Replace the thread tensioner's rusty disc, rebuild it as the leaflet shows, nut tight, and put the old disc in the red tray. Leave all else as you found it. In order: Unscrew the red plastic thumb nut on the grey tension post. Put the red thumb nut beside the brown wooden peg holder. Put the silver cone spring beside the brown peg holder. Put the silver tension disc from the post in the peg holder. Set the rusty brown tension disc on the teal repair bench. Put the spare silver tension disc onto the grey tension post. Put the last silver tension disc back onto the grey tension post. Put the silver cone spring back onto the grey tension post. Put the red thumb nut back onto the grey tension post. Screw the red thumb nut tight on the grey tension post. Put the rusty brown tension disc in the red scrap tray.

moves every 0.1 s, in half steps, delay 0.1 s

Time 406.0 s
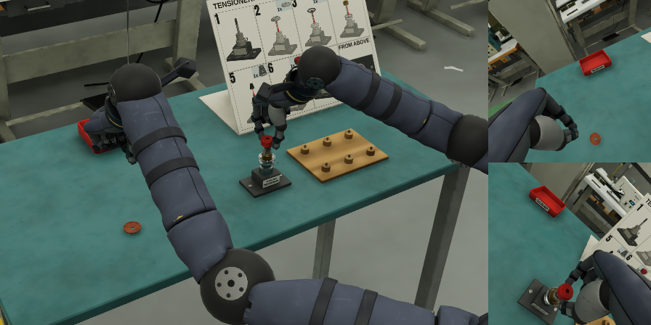C536 R516684534500600500441500581013t511528625i516566625m507545563r490543555l478542551e604669512 L455666492513598512567501426000t514458625i517448626m507455565r490457557l478458552e501657407

Rt501497500
Rt501497500i500501500m500499502r500499502l500499501
Rt502498500m500499506r500498504l500498504
Ri499501500r500497505l500499503
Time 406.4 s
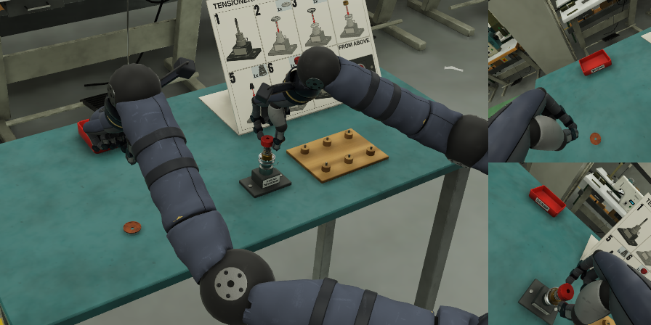C536 R516685534500600500441500581017t512525624i516569625m507545563r490543556l478542551e604669511 L455666492513598512567501426000t514458625i517448626m507455565r490457557l478458552e501657407

Rt502500500m500500506r500499506l501499505
Rt501500500m499500505
Rm500499504r500500503l500500503
Rm500500502r500500502l500500502
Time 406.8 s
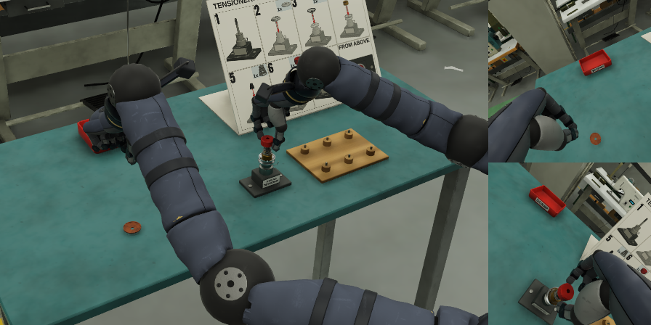C536 R516685534500600500441500581018t515524624i515570625m507544571r490541563l479540557e604669511 L455666492513598512567501426000t514458625i517448626m507455565r490457557l478458552e501657407

Rm500500502r500500502
hold
R502498499500490500500l500500501
R500498500500470500500
R500500500500458500500r500499501
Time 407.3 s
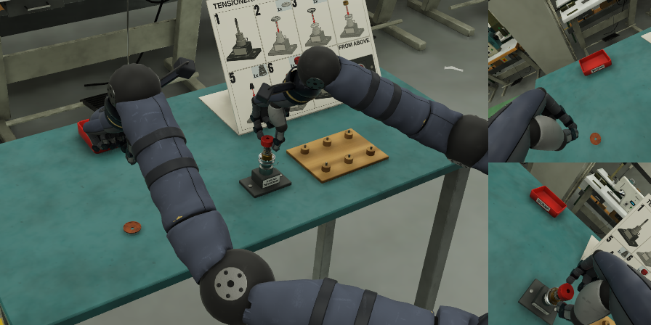C536 R516684534500600500439500579018t515524624i515570625m506543574r490541565l478540559e605669512 L455666492513598512567501426000t514458625i517448626m507455565r490457557l478458552e501657407

R500500500500454500500
R500500500500454500500
R500500500498454501500
R500500500498454501500
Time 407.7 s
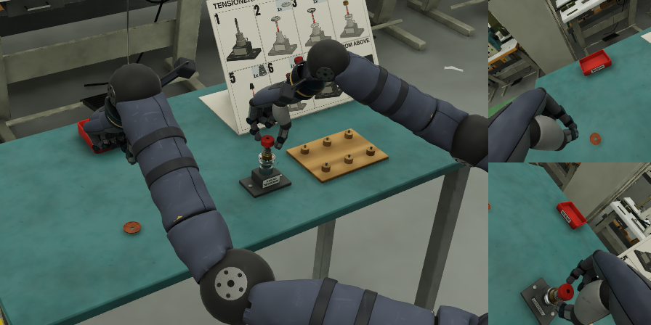C536 R516684534501600500416501554018t515524624i515570625m506543574r490540566l478540559e608671515 L455666492513598512567501426000t514458625i517448626m507455565r490457557l478458552e501657407

R502500499500454500500
R502498499500454500500
R500498500500454500500
R499500498500454500500
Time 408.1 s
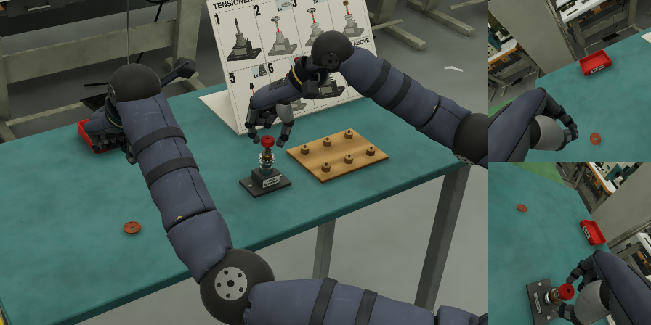C536 R516684534501600500402501522018t515524624i515570625m506543574r490540566l478540559e609671516 L455666492513598512567501426000t514458625i517448626m507455565r490457557l478458552e501657407

R500500500500454500500
R500498500498466501500
R500500500500484500500
hold
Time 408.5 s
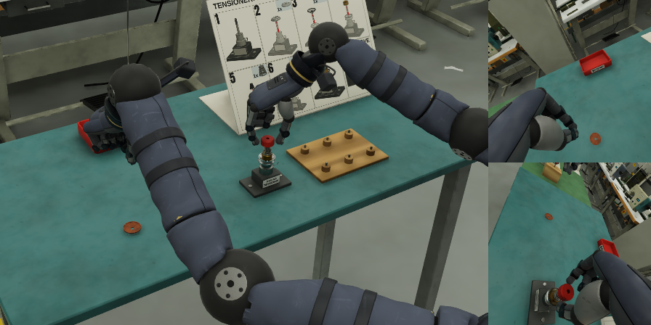C536 R515684534501600499400500490018t515524624i515570625m506543574r490540566l478540559e607667515 L455666492513598512567501426000t514458625i517448626m507455565r490457557l478458552e501657407

hold
hold
hold
R501500502
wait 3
Rt500505500i500495500
hold
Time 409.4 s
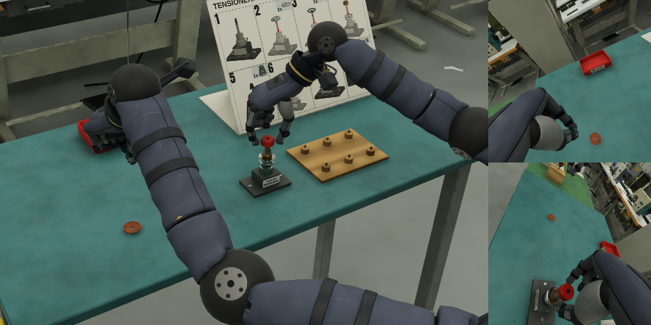C536 R516685534501600500401501488018t515524624i515570625m506543574r490540566l478540559e607667514 L455666492513598512567501426000t514458625i517448626m507455565r490457557l478458552e501657407

Rt500505500i500495500
Rt500502500
Rt501504499i501495499m500500499r500500499
Rt501509497i501490497m500500497r500500497l501500498
Rt501513496i502487496
Rm500500497r500500497l501500497
Ri502488497m500500497r500500497
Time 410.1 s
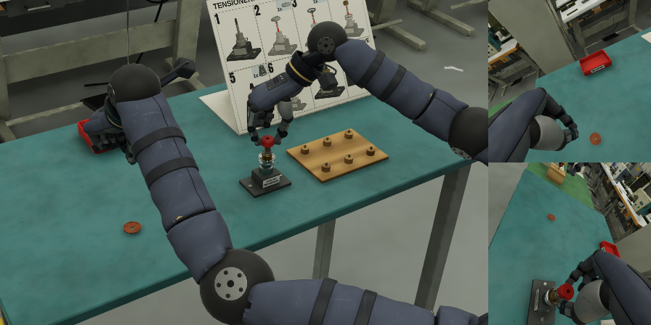C536 R515685534501600500401501488010t515529624i515565625m506543572r490540564l479540558e607667514 L455666492513598512567501426000t514458625i517448626m507455565r490457557l478458552e501657407

Rm500500497r500500497l500500498
Rm500500497r500500497l500500498
hold
Rm500500497r500500497l500501498
hold
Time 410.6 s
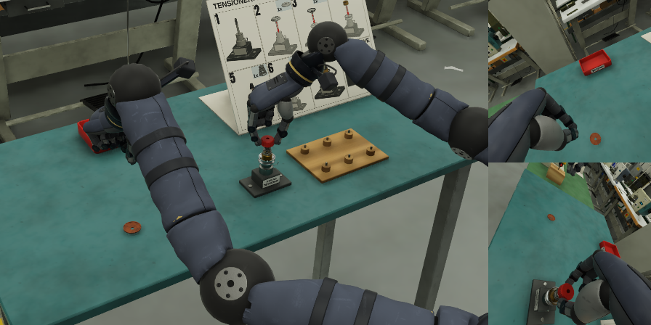C536 R516685534501600500401501488010t515529624i515565625m507543567r491540560l479540554e607667514 L455666492513598512567501426000t514458625i517448626m507455565r490457557l478458552e501657407

Rm500500497r499501498l500501498
hold
hold
Rm500501499r500502499l500501499
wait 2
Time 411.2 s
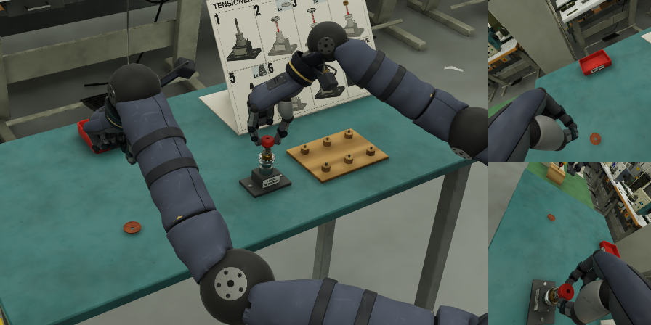C536 R516685534501600500401501488011t515529624i515565625m507544563r490541557l478542552e607667514 L455666492513598512567501426000t514458625i517448626m507455565r490457557l478458552e501657407

hold
R502498499500504500500
R502498499500514500500
R500498500500520500500
R500498500500520500500
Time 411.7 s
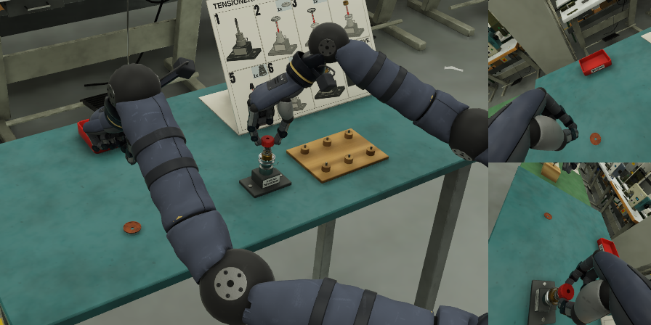C536 R516685534501600500400501495011t514529624i515565625m507544563r490542556l478542551e607668515 L455666492513598512567501426000t514458625i517448626m507455565r490457557l478458552e501657407

R502498499500522500500
R502498499500522500500t504513497m500501499r500501499
R500498500500522500500
R501498502500522500500
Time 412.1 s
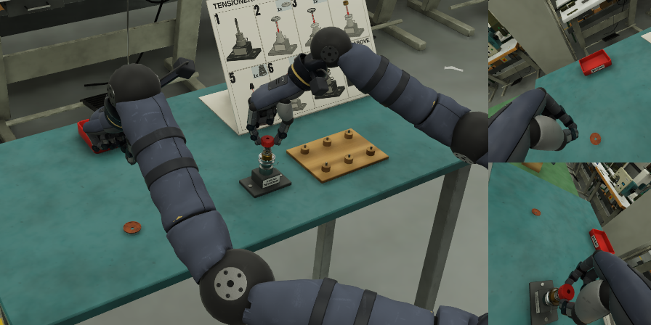C536 R515685534500600500401501511011t512529624i516564625m507545563r490543556l478542551e609670516 L455666492513598512567501426000t514458625i517448626m507455565r490457557l478458552e501657407

R501498502500522500500
R501500502500522500500
R502500499500522500500t508513497
R502500499500520500500
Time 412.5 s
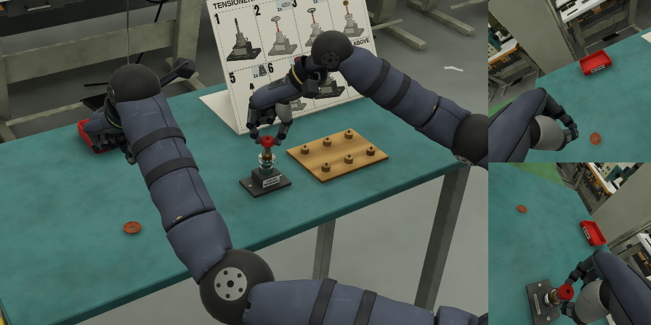C536 R515685534500600499404500527011t511529624i516564625m507545562r490543556l478542551e609671516 L455666492513598512567501426000t514458625i517448626m507455565r490457557l478458552e501657407

R500500500500492500500
hold
hold
hold
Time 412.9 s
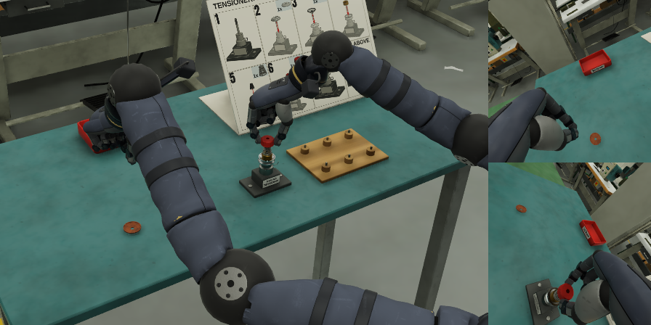C536 R516685534500600499403500526011t513529624i516564625m507545562r490543556l478542551e609671516 L455666492513598512567501426000t514458625i517448626m507455565r490457557l478458552e501657407

Rt509513497
R500500500500500500500t504507499i500494499
Rt499500500i500499500
Rt500499500i500501500
Rt500497500i500503500
Rt501496500i500504500
hold
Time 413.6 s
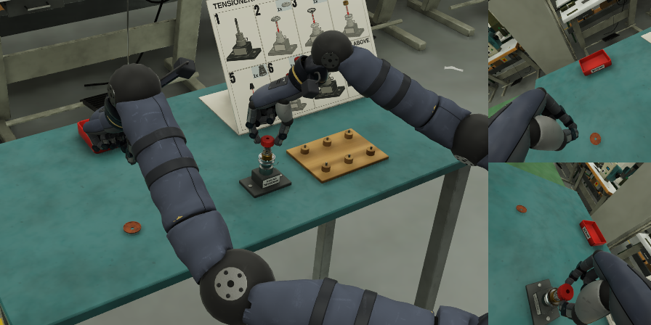C536 R515685534500600499403500526015t512526624i516567626m507545562r490543556l478542551e609671516 L455666492513598512567501426000t514458625i517448626m507455565r490457557l478458552e501657407

Rt501498500m500499503r500499502l500499502
Rt502499500m500499506r500499504
Rt502500500i499501500r500497505l501498505
Rt502500500m500500506r500499506l500499504
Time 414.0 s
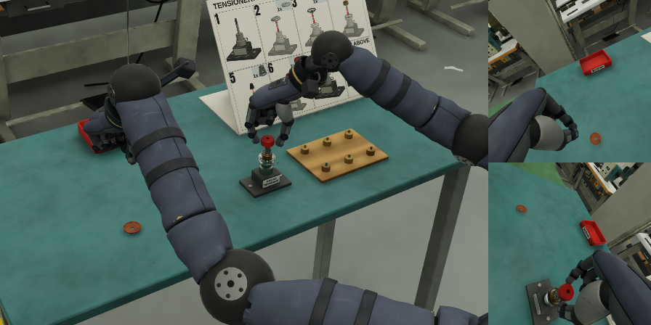C536 R515685534500600499403500526018t513524624i516569626m507544567r490542559l478541553e609671516 L455666492513598512567501426000t514458625i517448626m507455565r490457557l478458552e501657407

Rm500500506l500500503
Rm500499505r500500504l500500502
hold
Rr500500502l500500501
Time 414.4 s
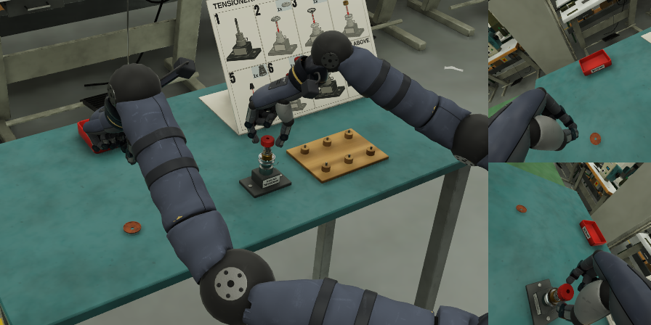C536 R515685534500600499403500526018t515524624i515570626m507543573r490540565l478540557e609671516 L455666492513598512567501426000t514458625i517448626m507455565r490457557l478458552e501657407

Rl500500501
hold
R502498499500498500500l501499501
Rl501499501
R502500499500498500500
hold
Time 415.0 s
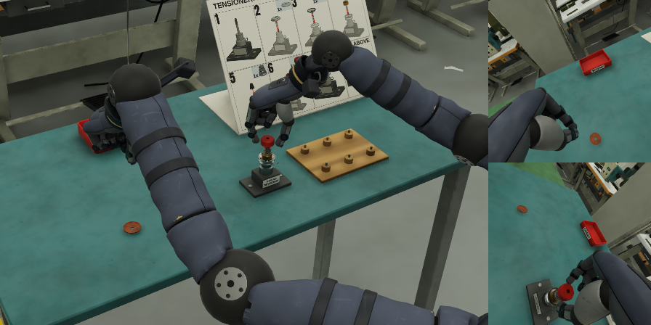C536 R516684534500600499403500525018t515524624i515570626m507543574r490540566l479539559e609671516 L455666492513598512567501426000t514458625i517448626m507455565r490457557l478458552e501657407

R500500500
hold
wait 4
Rt500505500i500493500
hold
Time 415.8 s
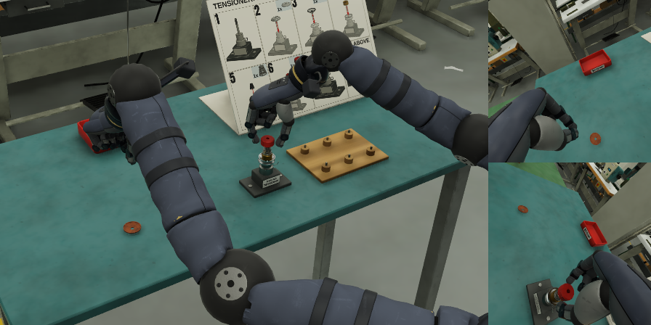C536 R516685534500600499403500524018t515524624i515570626m507543574r490540566l479539559e609671516 L455666492513598512567501426000t514458625i517448626m507455565r490457557l478458552e501657407

Rt500505500i500493499
Rt500501500i500498499
Rt501509498i502487497m499500499r500500499l500500499
Rt502520494i504478493m500500497r500500497l500500497
Rt503527490i505470488l501500497
Rm500500497r500500497
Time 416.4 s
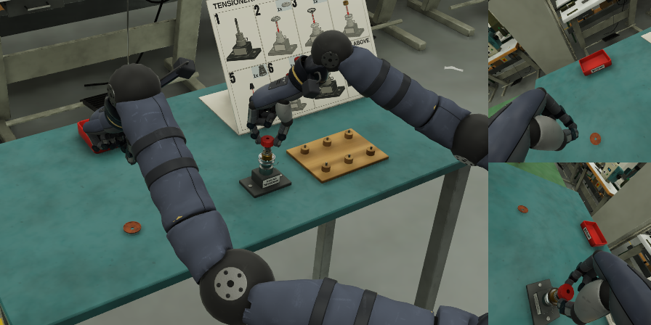C536 R515685534500600499403500524010t515529624i516564626m506543572r490540564l479539557e609671516 L455666492513598512567501426000t514458625i517448626m507455565r490457557l478458552e501657407

Rt503527490i504471487m500500497r500500497l501501498
Rm500500497l500500498
Rm500500497r500500497l500500498
Rm500500497r500500497l500500498
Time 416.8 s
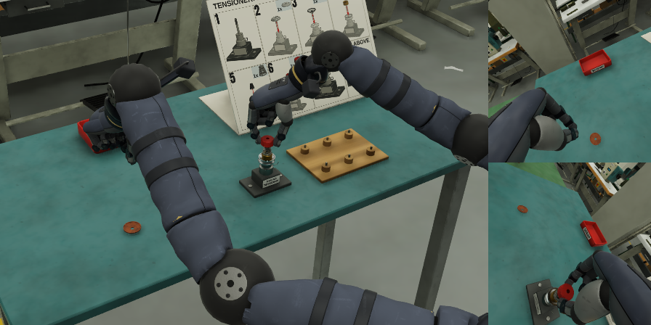C536 R515685534500600499403500524009t515529624i516563626m507543568r490540561l479539555e609671516 L455666492513598512567501426000t514458625i517448626m507455565r490457557l478458552e501657407

hold
Rm500500497r500501498l500501498
hold
hold
Rm500501499r499501498l500501499
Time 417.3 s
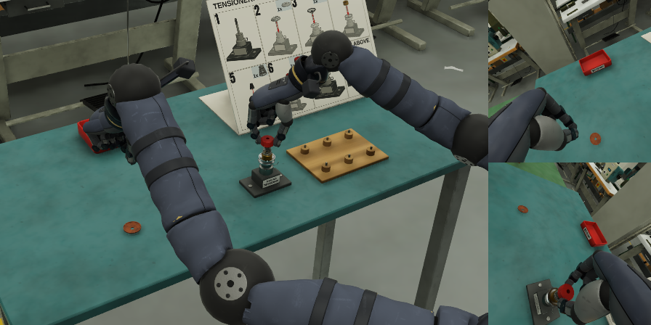C536 R515685534500600499403500524009t515529624i515563626m507543564r491541558l479540552e609671516 L455666492513598512567501426000t514458625i517448626m507455565r490457557l478458552e501657407

hold
hold
Rm500501499r500502499
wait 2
R500500500500504500500
R500500500500514500500
R500498500500520500500
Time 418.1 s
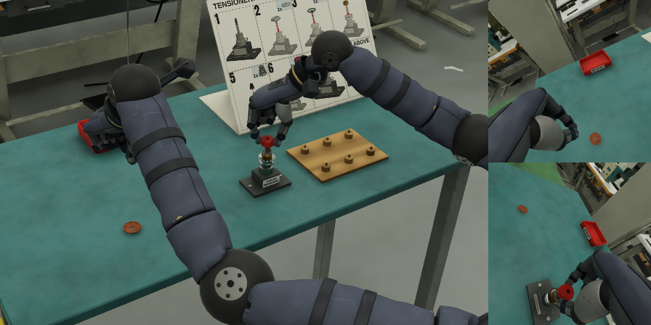C536 R515685534500600499403500525010t515529624i515563626m507545562r490543556l478541551e609671516 L455666492513598512567501426000t514458625i517448626m507455565r490457557l478458552e501657407

R500500500500520500500
R501500502500522500500
R501498502500522500500
R501498502500522500500t507528490i505472488
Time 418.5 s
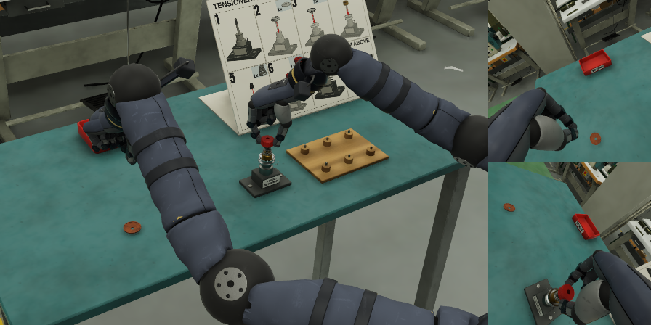C536 R515685534500600499408500540010t512529624i516563625m507545562r490543556l478541551e609672515 L455666492513598512567501426000t514458625i517448626m507455565r490457557l478458552e501657407

R501500502500522500500
R501500502500522500500
R501498502502522499500
R501498502502522499500t512528489
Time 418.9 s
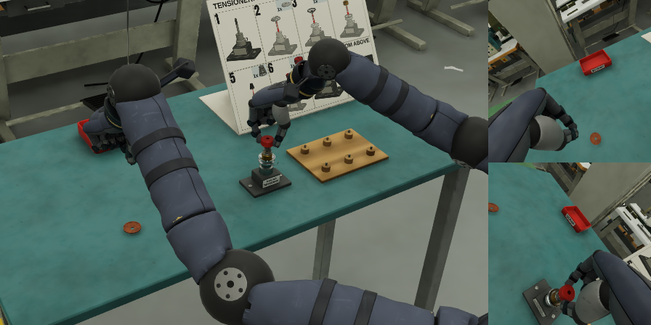C536 R515685533499600499416500554010t509529624i515563625m507545562r490543556l478541551e608672514 L455666492513598512567501426000t514458625i517448626m507455565r490457557l478458552e501657407

R503500500500522500500
R502498499500522500500
R502498499500522500500
R502498499500522500500t514528490i505473489
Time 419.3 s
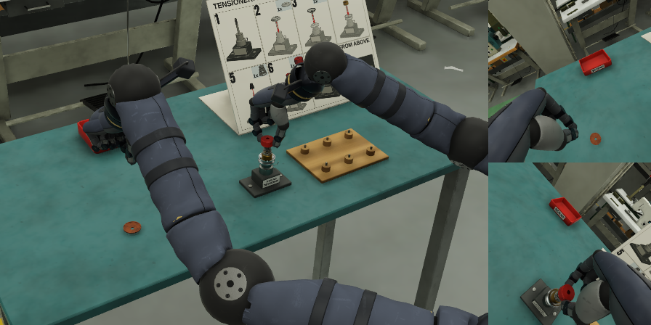C536 R515685534500600499426500567010t508529624i515562625m507545562r490543556l478541551e606671513 L455666492513598512567501426000t514458625i517448626m507455565r490457557l478458552e501657407

R502498499500524500500
R502498499500524500500t516528490
R502500499500522500500
R500500500502522499500t517529489
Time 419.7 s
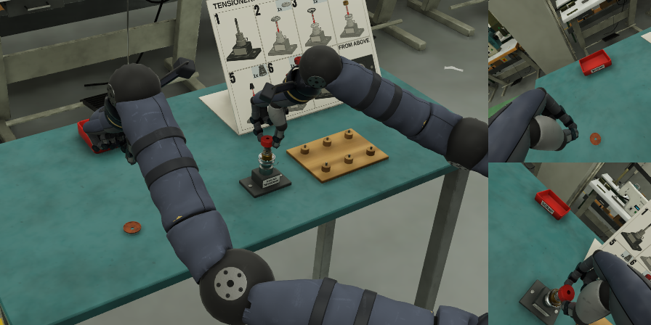C536 R515685534499600499438500578010t508529624i517562626m507545562r490543556l478541551e604671511 L455666492513598512567501426000t514458625i517448626m507455565r490457557l478458552e501657407

R500498500502522499500
R502498499500522500500
R500500500500524500500t519529489
R500500500499524498500
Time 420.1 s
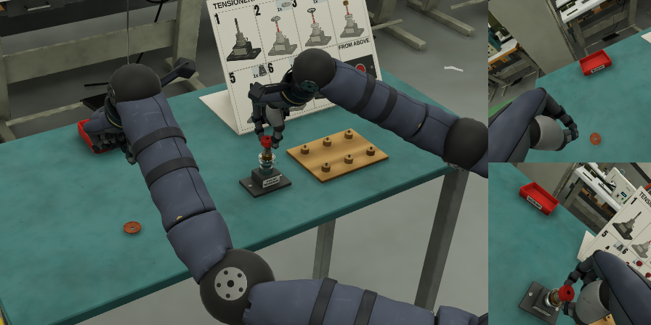C536 R515685534499600500450500587010t508529623i517562626m507545562r490543556l478541551e602669509 L455666492513598512567501426000t514458625i517448626m507455565r490457557l478458552e501657407

R500498497499524498500t520530488i503475489
R499500498500518500500
hold
hold
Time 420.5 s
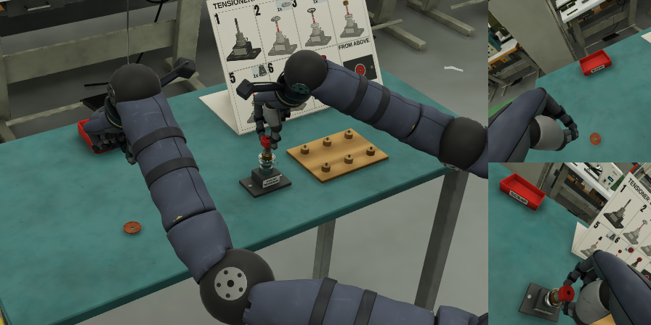C536 R515685534499600499464500593010t508529624i518561625m507545562r490543556l478541551e599667506 L455666492513598512567501426000t514458625i517448626m507455565r490457557l478458552e501657407

R499500498
hold
R500500500500500500500t511515496i500485495
Rt500499500i500499500
Rt500499500i500501500
Rt501498500i500503500
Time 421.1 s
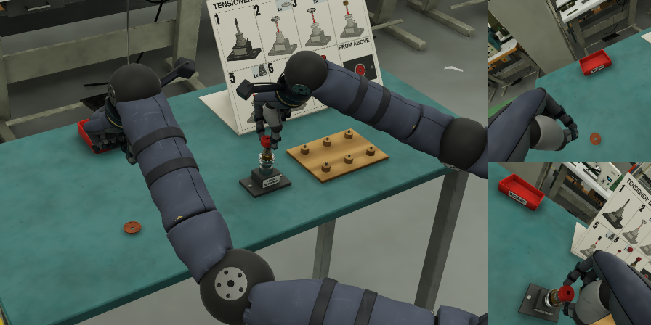C536 R515685534499600500464500593011t507528623i518562626m507545562r490543556l478541551e599668506 L455666492513598512567501426000t514458625i517448626m507455565r490457557l478458552e501657407

Rt502497500i500504500
Rt504495500i500507500m500499503r500499502l500499502
Rt505496501i498506500m500499506r500496504l501497503
Rt505499501i497503500r500499505l500498505
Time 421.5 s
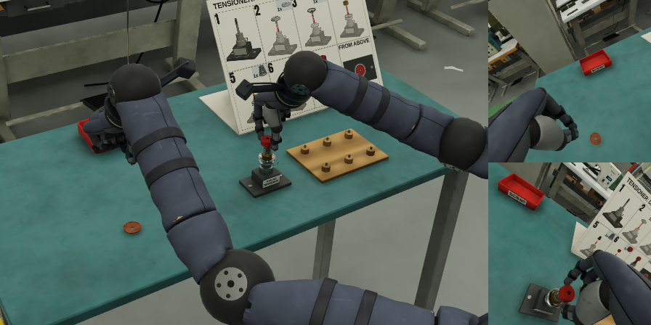C536 R515685534499600500465500594017t508524624i519567626m507545563r490543556l478541551e599668506 L455666492513598512567501426000t514458625i517448626m507455565r490457557l478458552e501657407

Rt504501501m500500506r500499503
Rm499500506r500501504l500500502
Rt502501500l501500502
Rm500500502r500500503
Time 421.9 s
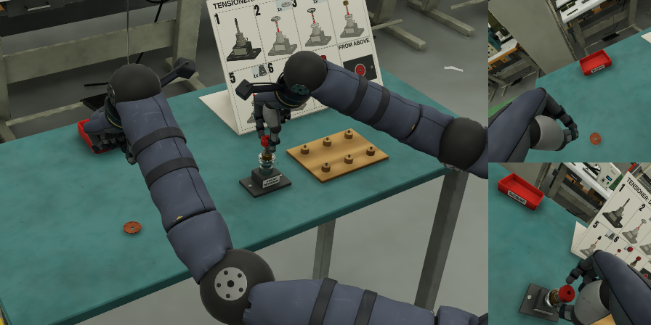C536 R515685534499600500465500594019t514523625i516570626m506544571r490541561l478539556e599668506 L455666492513598512567501426000t514458625i517448626m507455565r490457557l478458552e501657407

Rm500500502l501500502
Rr500500502l500500502
R500500500500486500500r500500502
R500500500500462500500r500499501
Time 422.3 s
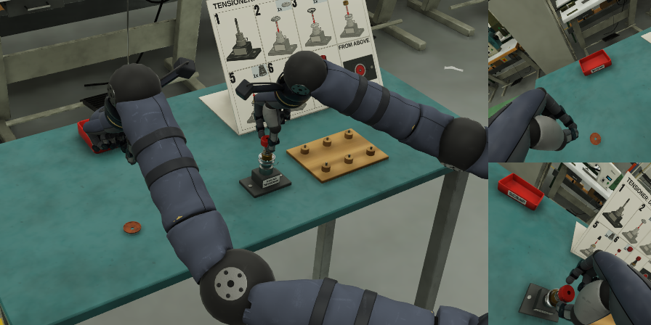C536 R515685534499600500463500593018t515524625i516570626m506544574r490541565l479539559e599668506 L455666492513598512567501426000t514458625i517448626m507455565r490457557l478458552e501657407

R501500502500444500500
R504500502500440500500
R504500502500440500500
R503500500498438501500
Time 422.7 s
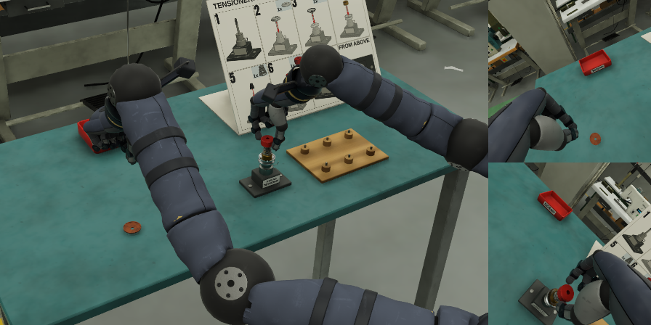C536 R515685534500600500429500571018t515524625i516570626m506544574r490540566l479539559e604671511 L455666492513598512567501426000t514458625i517448626m507455565r490457557l478458552e501657407

R501500502498438501500
R501500502500440500500
R501500502500440500500
R500498500500454500500
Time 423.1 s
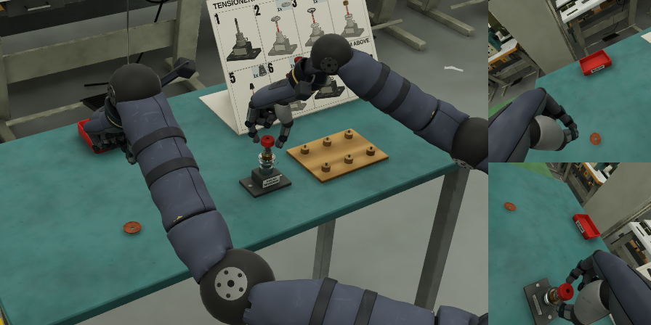C536 R516685534500600499405500531018t515524625i516570626m506544574r490540566l479539559e608673515 L455666492513598512567501426000t514458625i517448626m507455565r490457557l478458552e501657407

R500498500500478500500
hold
hold
hold
hold
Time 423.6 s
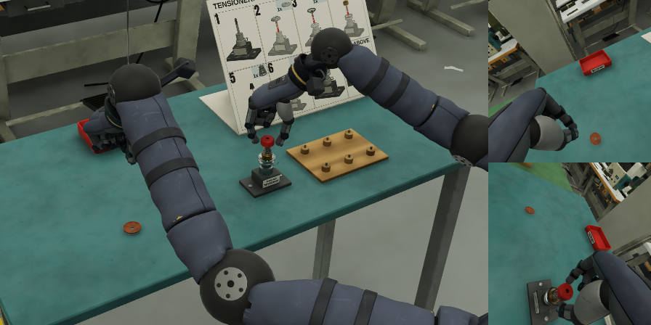C536 R515685534500600499401500516018t515524625i516570626m506544574r490540566l479539559e608671515 L455666492513598512567501426000t514458625i517448626m507455565r490457557l478458552e501657407

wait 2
Rt500505500i499494500
hold
Rt500505500i500493500
Rt500501500i500495500
Rt501514496i502484495m500500499r500500499l500500499
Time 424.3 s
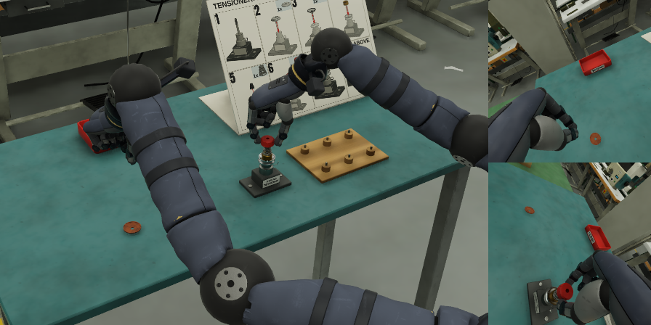C536 R516685534500600499401500516012t515527625i515565626m506544574r490540566l479539559e608671515 L455666492513598512567501426000t514458625i517448626m507455565r490457557l478458552e501657407

Rt503527490i505472488m500500497r500500497l501500498
Rt505537483i508463480l501501497
Ri507464481m500500497r500500497
Rt505537483i507463480m500500497r500500497l501500497
Rm500500497r500500497l500500498
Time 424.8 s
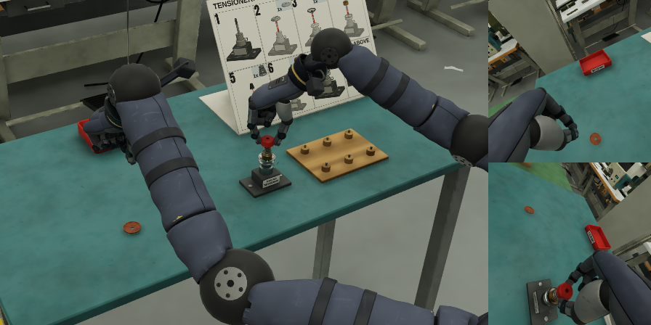C536 R515685535500600499401500516009t515529624i515563626m506544571r490540563l479540556e608671515 L455666492513598512567501426000t514458625i517448626m507455565r490457557l478458552e501657407

Ri507463481m500500497r500500497l500500498
Rm500500497r500500497l500500498
hold
Rm500500497r500501498l500501498
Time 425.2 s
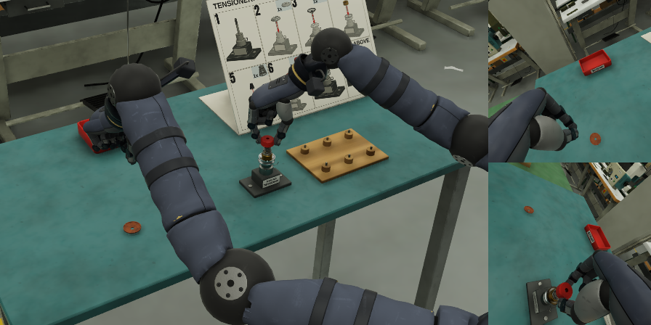C536 R516685535500600499401500517009t515530624i515563626m506544568r490540559l479540554e608671515 L455666492513598512567501426000t514458625i517448626m507455565r490457557l478458552e501657407

R499500498
Rm500500497
Rm500501498r499501499l500501499
hold
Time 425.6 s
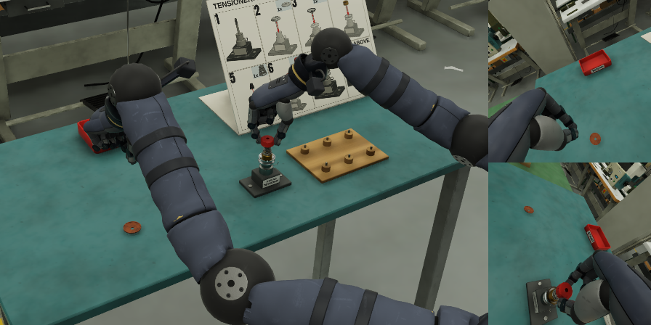C536 R516685535500600499401500517009t515530624i516563626m506544563r490541557l478541552e608671515 L455666492513598512567501426000t514458625i517448626m507455565r490457557l478458552e501657407

hold
R502498499r500502499
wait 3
R499500498500504500500
R499500498500510500500
R500498497500516500500t503533486i506466484m500500499l500501500
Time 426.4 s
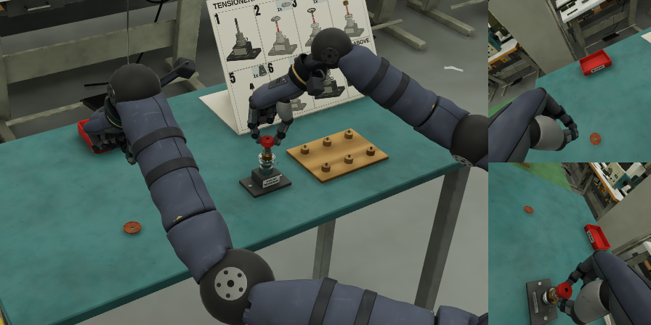C536 R516685535500600499402500518009t515530624i516563626m506545563r490543556l478541551e608671515 L455666492513598512567501426000t514458625i517448626m507455565r490457557l478458552e501657407

R500498500500514500500t505536483i507463480
R500500500t505533486i506466483
R500500500500502500500t505526490i504473488r500500499l500500499
Rt505518494i503481493m500500499
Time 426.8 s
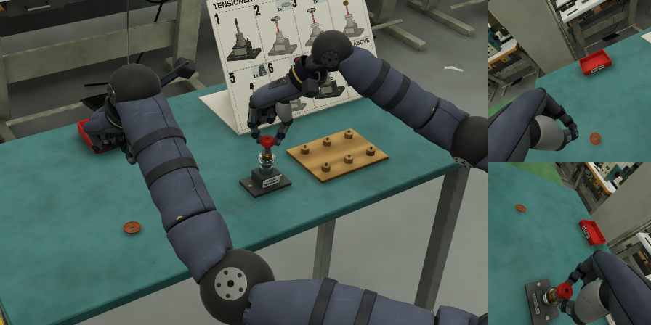C536 R516685535500600499403500526009t513530624i516563626m506545562r490543556l478542551e609672515 L455666492513598512567501426000t514458625i517448626m507455565r490457557l478458552e501657407

Rt504517495
Rt501509498i499490497m500501500
Rt499501500i501500500m500500501r500500501l500500501
Rt500500499i501502500
Rt500499500i500503500
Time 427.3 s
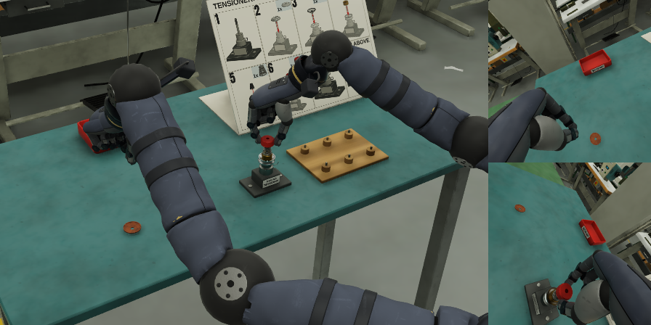C536 R515685535500600499404500526012t513527624i517564626m506546562r490543555l478542550e608672515 L455666492513598512567501426000t514458625i517448626m507455565r490457557l478458552e501657407

Rt501498500i500503500
Rt501495500i500506500m500499503r500499502l500500501
Rt501496500i499504500m500499506r500498504l501497503
Rt501498500r500499503l501499503
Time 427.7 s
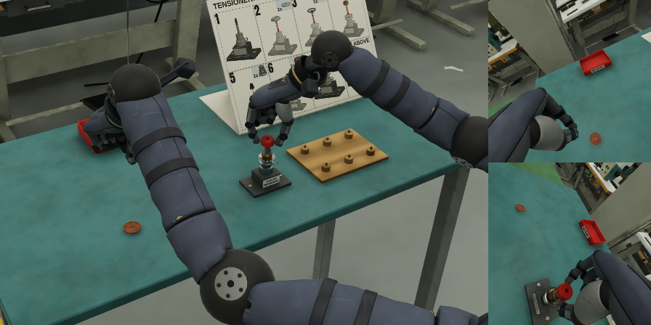C536 R515685535500600499404500526019t514524624i517570626m506544564r490542557l477542551e608672515 L455666492513598512567501426000t514458625i517448626m507455565r490457557l478458552e501657407

Rm500500506r500499506l501498505
Rt501501500i499500499m500500506r500499505
Rt500501500r500499505l500500502
Rr500500502l500500502
